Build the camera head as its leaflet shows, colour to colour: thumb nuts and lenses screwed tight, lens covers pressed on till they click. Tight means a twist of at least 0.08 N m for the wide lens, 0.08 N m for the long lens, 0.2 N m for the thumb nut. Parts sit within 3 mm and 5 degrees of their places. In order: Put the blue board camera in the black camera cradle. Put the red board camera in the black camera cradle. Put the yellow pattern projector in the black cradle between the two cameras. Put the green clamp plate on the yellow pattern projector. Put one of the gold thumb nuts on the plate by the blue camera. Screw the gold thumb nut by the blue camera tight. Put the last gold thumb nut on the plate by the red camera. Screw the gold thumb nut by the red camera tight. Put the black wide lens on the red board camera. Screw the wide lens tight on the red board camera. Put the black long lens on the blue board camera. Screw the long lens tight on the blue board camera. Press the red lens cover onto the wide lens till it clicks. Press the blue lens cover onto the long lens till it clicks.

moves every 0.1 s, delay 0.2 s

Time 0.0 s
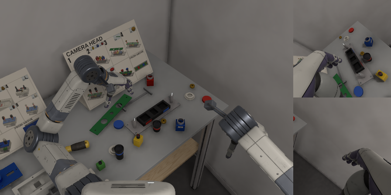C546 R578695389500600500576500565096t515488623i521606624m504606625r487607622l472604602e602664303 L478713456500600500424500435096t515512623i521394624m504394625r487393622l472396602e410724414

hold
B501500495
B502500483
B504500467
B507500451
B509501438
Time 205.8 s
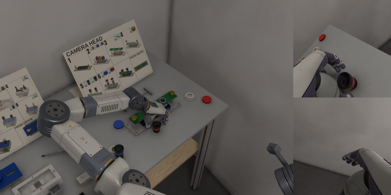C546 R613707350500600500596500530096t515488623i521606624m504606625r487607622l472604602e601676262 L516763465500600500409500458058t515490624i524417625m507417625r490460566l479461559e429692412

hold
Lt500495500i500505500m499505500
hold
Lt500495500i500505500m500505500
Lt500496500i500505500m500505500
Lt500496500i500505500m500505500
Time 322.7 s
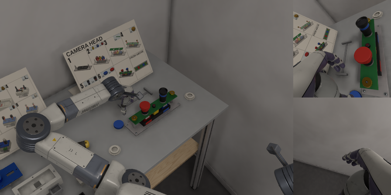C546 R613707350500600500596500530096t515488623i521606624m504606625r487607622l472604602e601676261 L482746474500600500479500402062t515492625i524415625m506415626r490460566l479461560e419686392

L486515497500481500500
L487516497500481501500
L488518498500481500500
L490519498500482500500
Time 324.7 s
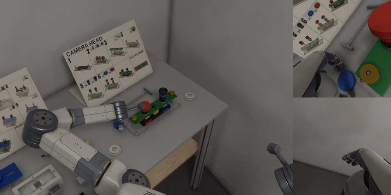C546 R613707350500600500596500530096t515488623i521606624m504606625r487607622l472604602e601676261 L473772473501600499531499405062t515492625i524415625m506415626r490460566l479461560e421690400

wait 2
Lt500496500i500506500m500505500
hold
Lt500496500i500505500m500505500
Lt500496500i500505500m500505500
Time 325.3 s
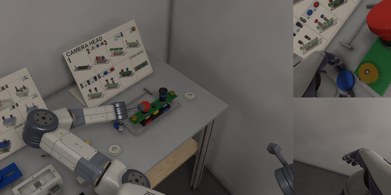C546 R613707350500600500596500530096t515488623i521606624m504606625r487607622l472604602e601676261 L473772473501600499531499405058t515490625i524418625m506417626r490460566l479461560e421690400

Lt500496500i500505500m500506500
Lt500496500i500505500m500506500
Lt500496500i500505500m500506500
Lt500496500i500504500m500506500
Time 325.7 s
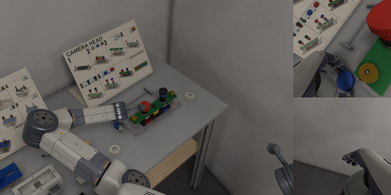C546 R613707350500600500596500530096t515488623i521606624m504606625r487607622l472604602e601676261 L473772473501600499531499405046t515486625i524424625m506424626r490460566l479461560e421690400

Lt500501500i500504501m500501500
Lt500492499i500502500m500504499
Lt502477495i499509498m500510496r500500498l500499498
Lt503463489i498515495m499516493r500500497l501500497
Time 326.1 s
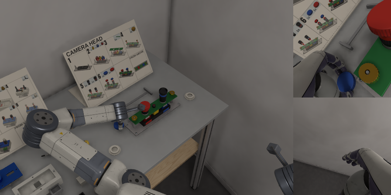C546 R613707350500600500596500530096t515488623i521606624m504606625r487607622l472604602e601676261 L473772473501600499531499405042t515485625i524428626m506428626r490460566l479461560e421690400

Lt504462488i498517495m499518493l501499497
L500499500t503461487i498519495m500520493r500500497l501499497
L500498500r500500497
L500495500m500520493l500500498
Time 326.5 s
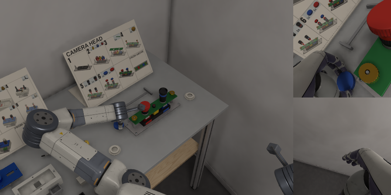C546 R613707350500600500596500530096t515488623i521606624m504606625r487607622l472604602e601676261 L473772473501600499531499405038t515482624i524429625m506429625r490460562l479460556e421690400

L500488500r500500497l500500498e498500496
L500479500
L502467501r500499497l500499498
L504457502
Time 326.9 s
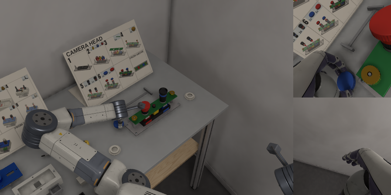C546 R613707350500600500596500530096t515488623i521606624m504606625r487607622l472604602e601676261 L473767473501600500531499405038t515482624i525429625m506429625r490460559l479460553e421689398

L512453506
L525455512r499499499l500499499
L536463518
L543470522
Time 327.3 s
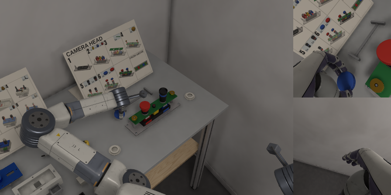C546 R613707350500600500596500530096t515488623i521606624m504606625r487607622l472604602e601676261 L478750475500600500531500405038t515482624i525429625m506429625r490459557l479459552e423683398

L546476523i497519494r500499499l500500499
L548479524
L549482524e534510542
L549485525
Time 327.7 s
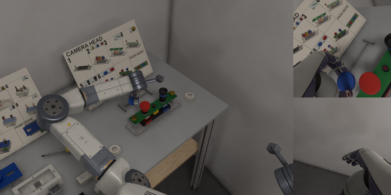C546 R613707350500600500596500530096t515488623i521606624m504606625r487607622l472604602e601676262 L496739484500600499531499405038t515482624i524429625m506429625r490458556l478458551e434683413

L548490524
L547494524
L541501520
L531508515501499500500
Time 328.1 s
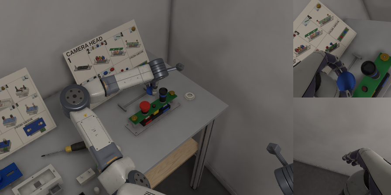C546 R613707350500600500596500530096t515488623i521606624m504606625r487607622l472604602e601676262 L515734494500600499531499405038t515482624i524429625m506429625r490458556l478458551e449689429

L518510509
hold
hold
hold
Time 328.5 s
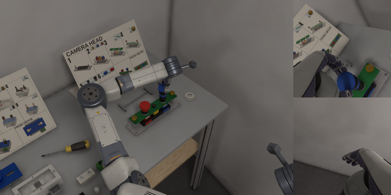C546 R613707350500600500596500530096t515488623i521606624m504606625r487607622l472604602e601676262 L524737498500600499532499405038t515482624i524429625m506429625r490458556l478458551e458695436

hold
L501502501
L501504503499500499500
L500506502
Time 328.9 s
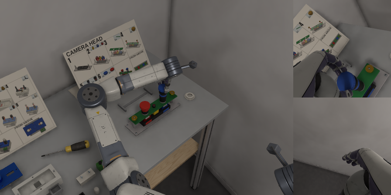C546 R613707350500600500596500530096t515488623i521606624m504606625r487607622l472604602e601676262 L524737498500600500532500405038t515482624i524429625m506429625r490458556l478458551e457695436

L499506501
L500507500
L500507500t505461487r500499500
L500507500
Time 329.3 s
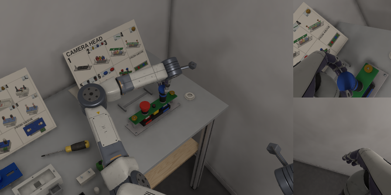C546 R613707350500600500596500530096t515488623i521606624m504606625r487607622l472604602e601676262 L524739498501600499532499405038t515482624i524429625m506429625r490458556l478458551e457696436

L500506500
L500505500
L500505500
L500506500
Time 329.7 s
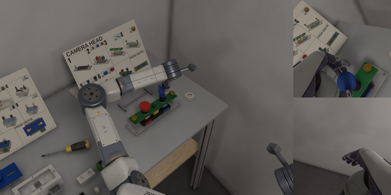C546 R613707350500600500596500530096t515488623i521606624m504606625r487607622l472604602e601676262 L524742498501600499532499405038t516482624i524429625m506429625r490457556l478458551e457695436

L501507500
L501508500
L501509500
Lt502461487m500519493
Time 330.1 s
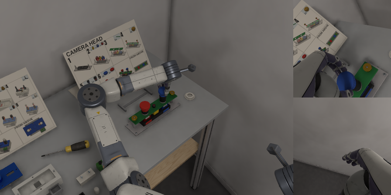C546 R613707350500600500596500530096t515488623i521606624m504606625r487607622l472604602e601676262 L524742498502600499532499405038t517482625i524429625m506429625r490457556l478458551e457695436

hold
hold
L501505500
L501503500
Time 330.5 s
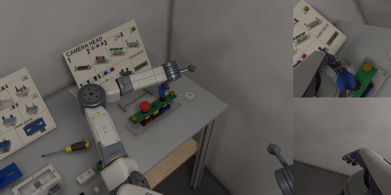C546 R613707350500600500596500530096t515488623i521606624m504606625r487607622l472604602e601676262 L524742498502600500532499405038t517482625i524429625m507429625r490457556l478458551e457695436

L501501500
L501499500
L501499500
hold
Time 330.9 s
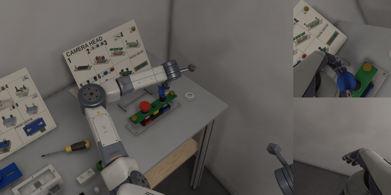C546 R613707350500600500596500530096t515488623i521606624m504606625r487607622l472604602e601676262 L524742498501600499532498405038t516482624i524429625m507429626r490457556l478458551e457696436

hold
Lt501479496i498510498m500510497
Lt501500500i500501500m500501500
Lt500502500i500498500m500498500
Lt500504500i500496500m500496500
Lt500508499i500490499m500490499r500501502l500501501
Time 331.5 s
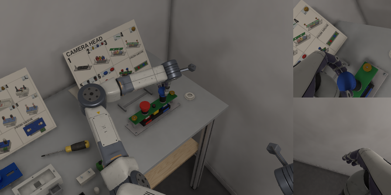C546 R613707350500600500596500530096t515488623i521606624m504606625r487607622l472604602e601676262 L524742498501600499532498405042t516484625i524428625m506427626r490457556l478458551e457696436

L500501500t500517499i500479500m500478499r500500504l501503503
Lt500513499i500484500m500483499r500501504l501502505
Lt499507500i499492500m500491500
Lt499500500r500503504l500500502
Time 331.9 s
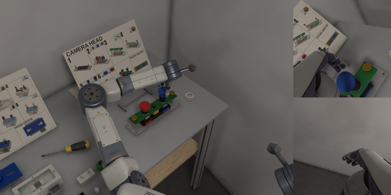C546 R613707350500600500596500530096t515488623i521606624m504606625r487607622l472604602e601676262 L524742498501600499532499405075t516498624i524409625m507408625r490457560l479461554e457696436

Lm500501500r500502504l500499503
Lr500501504
Lr500500502
Lr500500502l500500501
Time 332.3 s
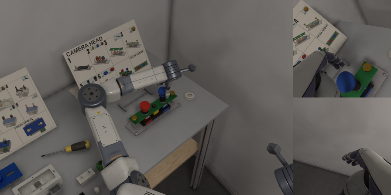C546 R613707350500600500596500530096t515488623i521606624m504606625r487607622l472604602e601676262 L524742498501600499532499405075t515498624i523408625m507408625r490460564l478460557e457696436

hold
L500499500l500501501
L500498500
L500492499500501500500
L500482498500503500500l501500501
L498472491500505500500
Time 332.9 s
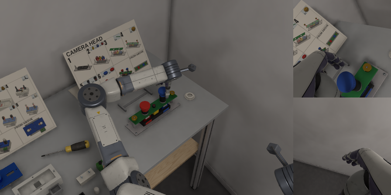C546 R613707350500600500596500530096t515488623i521606624m504606625r487607622l472604602e601676262 L524742498501600499532499405075t515498624i523408625m507408625r490460566l478461559e457695436

L495468479500507500500
L493469466501509500500
L491473458501510501500
L490478456500510501500
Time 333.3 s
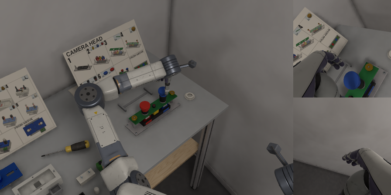C546 R613707350500600500596500530096t515488623i521606624m504606625r487607622l472604602e601676262 L523731493501600499524499403075t515498624i523408625m507408625r490460566l479461560e452691431

L490483458499510501500
L492488463499508500500
L494492470499507500500
L496495480
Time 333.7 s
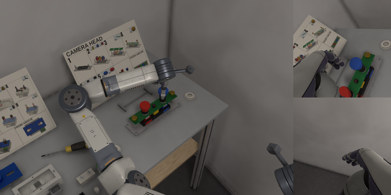C546 R613707350500600500596500530096t515488623i521606624m504606625r487607622l472604602e601676262 L519722476500600500511500401075t515498624i523408625m507408625r490460566l479461560e442686423

L498498491500502500500
hold
hold
hold
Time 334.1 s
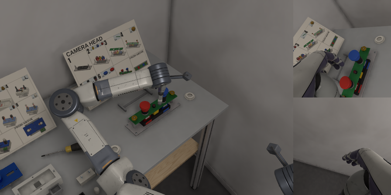C546 R613707350500600500596500530096t515488623i521606624m504606625r487607622l472604602e601676262 L517721469500600500506500400075t515498624i523408625m507408625r490460566l479461560e439685420

hold
hold
hold
hold
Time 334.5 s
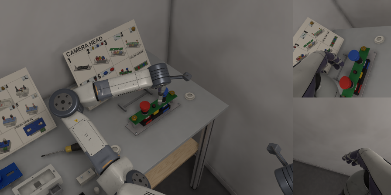C546 R613707350500600500596500530096t515488623i521606624m504606625r487607622l472604602e601676262 L517721469500600500506500400075t515498624i523408625m507408625r490460566l479461560e439685420

hold
hold
hold
hold
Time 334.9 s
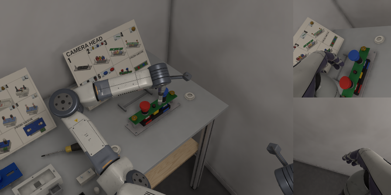C546 R613707350500600500596500530096t515488623i521606624m504606625r487607622l472604602e601676262 L517721469500600500506500400075t515498624i523408625m507408625r490460566l479461560e439685420

done
